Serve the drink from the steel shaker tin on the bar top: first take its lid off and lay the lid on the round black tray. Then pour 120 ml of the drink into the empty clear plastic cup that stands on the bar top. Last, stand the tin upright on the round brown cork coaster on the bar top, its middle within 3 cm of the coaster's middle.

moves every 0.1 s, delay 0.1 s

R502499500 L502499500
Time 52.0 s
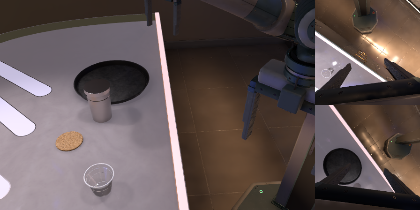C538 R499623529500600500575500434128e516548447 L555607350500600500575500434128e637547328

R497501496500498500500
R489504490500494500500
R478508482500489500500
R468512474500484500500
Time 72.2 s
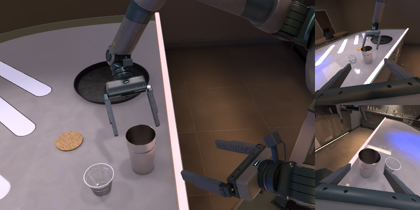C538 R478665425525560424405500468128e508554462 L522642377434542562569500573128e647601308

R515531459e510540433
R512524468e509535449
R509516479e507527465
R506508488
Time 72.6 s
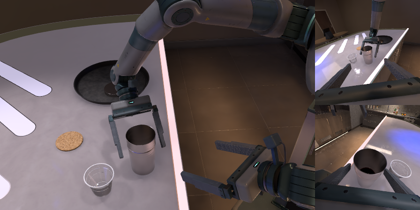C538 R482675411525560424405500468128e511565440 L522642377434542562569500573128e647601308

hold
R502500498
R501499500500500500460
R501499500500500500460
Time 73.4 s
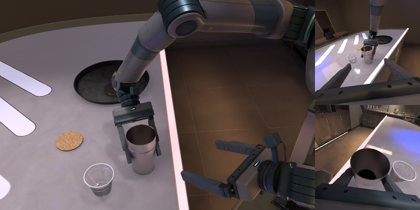C538 R483678408525560424405500468085e512569436 L522642377434542562569500573128e647601308

R502499500500500501490
hold
hold
hold
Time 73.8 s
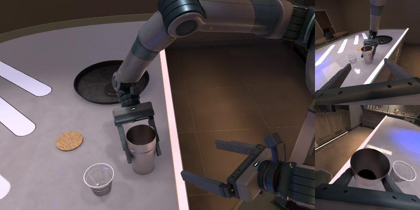C538 R484678408525560424405500468085e512569436 L522642377434542562569500573128e647601308

hold
R501491500500500500500e504502491
R501483499e509500483
R501472495500503497500e515498475
R501467489500506494500e518500470
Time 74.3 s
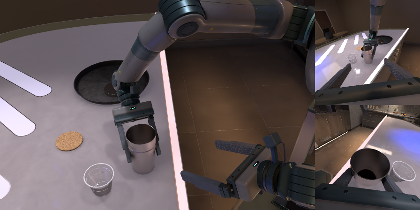C538 R483676408525560424405500469085e513569434 L522642377434542562569500573128e647601308

R499471482499510490500e517504471
R498480476499513487500e513507477
R497489472499515485500e511513478
R496493470499517484500e510512481 L501499501
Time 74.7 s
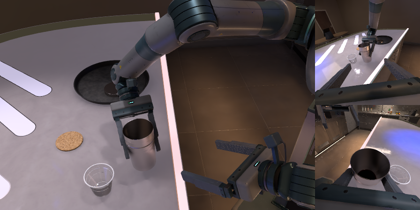C538 R483668403524558422403509477085e519568425 L522642377434542562569500573128e647600308

R496494469499517483500
R496495469499518483500e509508485
R496495469499518483500e510511483
R496495470499518483500e512509482
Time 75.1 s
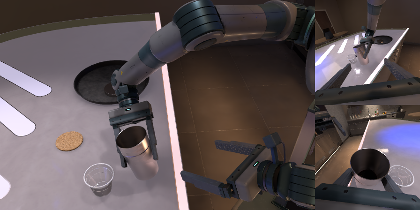C538 R481666393519553418404528496085e522571419 L522642377434542562569500573128e647600308

R496494470499518482500e514510480
R496494470499518482500e514509481
R496495471499517482500e517512478
R495496473499516482500e513511483
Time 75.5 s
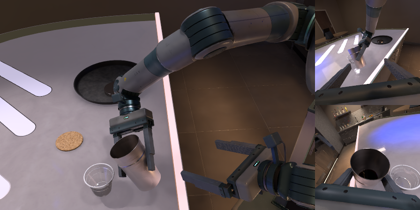C538 R479665383512549414413547515085e527573413 L522642377434542562569500573128e647600308

R495496479497513480500
R494496486495509479500
R493497495493505479500
R493498501493502480500
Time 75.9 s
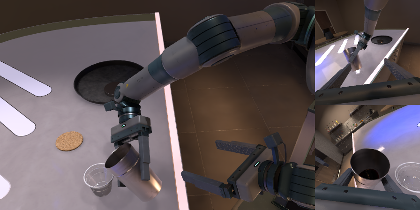C538 R477665375509545411429565526085e529576410 L522642377434542562569500573128e647600308

R494498504493501483500
R495497503494500486500
R498497502496500490500
R499497502497500493500
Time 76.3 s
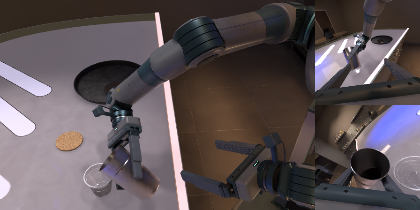C538 R475665375516536408445581522085e521580417 L522642377434542562569500573128e647600308

R501497501498501496500
hold
hold
hold
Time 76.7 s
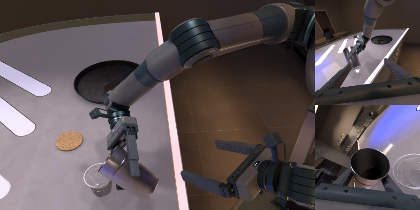C538 R474665375518532407450585520085e519582419 L522642377434542562569500573128e647600308

R501498501
hold
R501497501499500498500
R501495501498500494500
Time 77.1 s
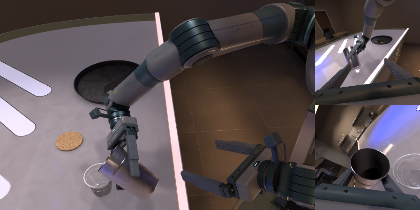C538 R474665375518532407450585520085e519582419 L522642377434542562569500573128e647600308

R501493501496499491500
R500492501495500489500
R499493501495500488500
R499493501495500488500
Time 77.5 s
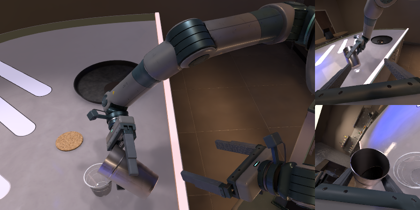C538 R474663375521528406457589517085e517583422 L522642377434542562569500573128e647600308

R499493502496500489500
R500493501496500491500
R500493501497500493500
R501494501497500494500
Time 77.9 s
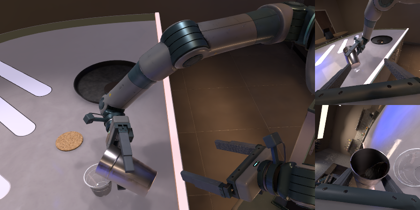C538 R473662376524520405469594512085e514586426 L522642377434542562569500573128e647600308

R501495501498500495500
R501495501498500496500
R501495501498500496500
hold
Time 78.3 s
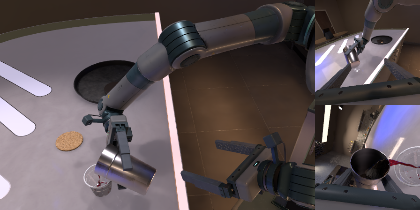C538 R472661376525516404475596510085e513587427 L522642377434542562569500573128e647600308

R502497501499500497500
R502497500499500497500
R502497500
hold
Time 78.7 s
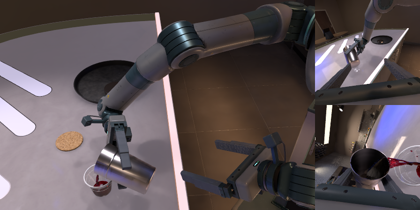C538 R472660376525514404479597508085e512588428 L522642377434542562569500573128e647600308

hold
hold
hold
R502497501
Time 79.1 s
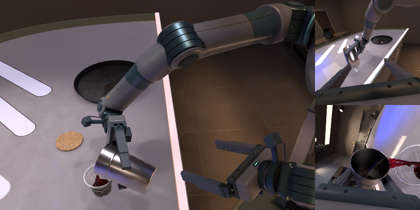C538 R472660376525513404480598508085e512588429 L522642377434542562569500573128e647600308

hold
hold
R502498501
hold
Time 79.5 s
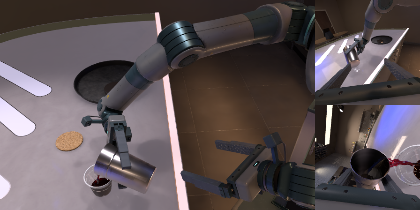C538 R472660376525513404480598508085e512588429 L522642377434542562569500573128e647600308

hold
hold
hold
R502497500500500499500
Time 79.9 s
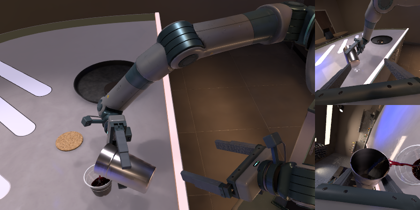C538 R472660376525513404480598508085e512588429 L522642377434542562569500573128e647600308

hold
hold
hold
hold
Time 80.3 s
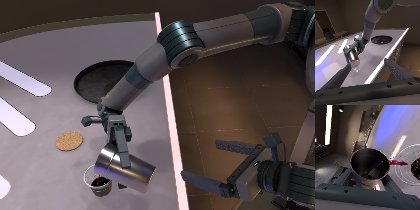C538 R472660376526513404480598508085e512588429 L522642377434542562569500573128e647600308

hold
hold
hold
hold
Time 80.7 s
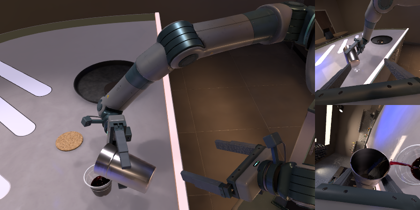C538 R472660376526513404481598508085e512588429 L522642377434542562569500573128e647600308

hold
hold
hold
hold
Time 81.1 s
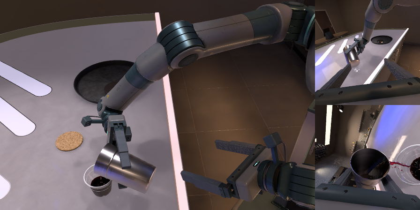C538 R472660376526513404481598508085e512588429 L522642377434542562569500573128e647600308

hold
hold
hold
hold
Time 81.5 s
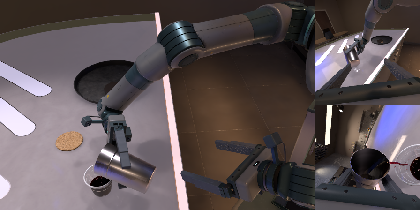C538 R472660376526513404481598508085e512588429 L522642377434542562569500573128e647600308

R501497501499500499500
R501497501499500498500
R501497501499500498500
R502497501499500498500
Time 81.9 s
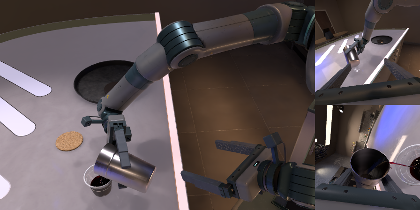C538 R472660376526512404481598508085e512588429 L522642377434542562569500573128e647600308

hold
hold
hold
hold
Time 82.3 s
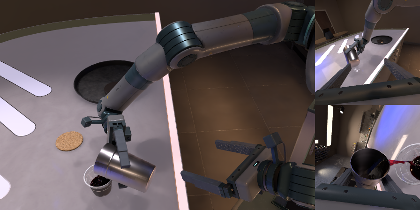C538 R472659376526511404483598507085e511588430 L522642377434542562569500573128e647600308

R501498500
hold
hold
hold
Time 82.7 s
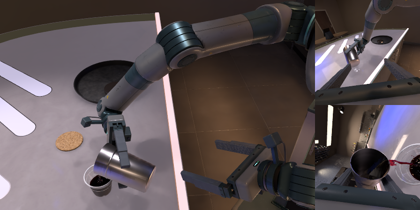C538 R472659376526511404483598507085e511588430 L522642377434542562569500573128e647600308

hold
hold
hold
R502497500500500499500
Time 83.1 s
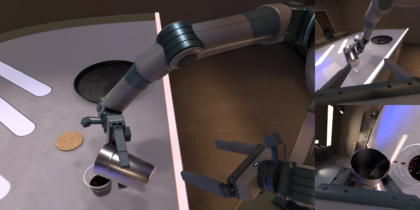C538 R472659376526511404483598507085e511588430 L522642377434542562569500573128e647600308

R502497500499500499500
R502497500499500498500
R502497501499500498500
R501497501499500498500e500506500
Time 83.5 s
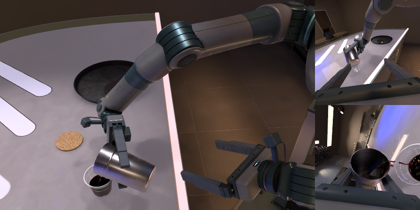C538 R472659376526510404484599506085e511589430 L522642377434542562569500573128e647600308

R501497501499500498500e500508499
hold
R502497500
R502497500499500499500
